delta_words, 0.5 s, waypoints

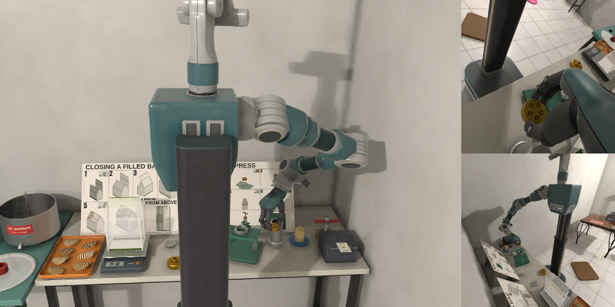R 175 792 1231, 9 99 -11, -83 1 -56, 34, tips 16 23 124, 24 72 125, 6 72 125, -10 42 56, -22 41 51. Base. Camera 1688, 1 38 93, 100 -2 0

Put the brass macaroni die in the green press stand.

R left 104 up 14 away 24 tipaway 1 cw 27 close 15t502526492i498486497m500487496r500499501l500500500 B500500500
